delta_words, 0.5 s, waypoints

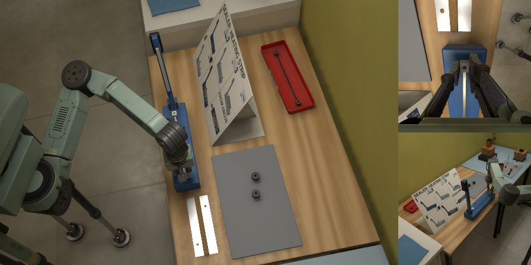R -197 1270 579, 0 100 0, -99 0 -17, 15. Base. Camera 1351, -10 86 50, 99 12 0

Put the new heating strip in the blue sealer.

R down 4 tipaway 0 close 15
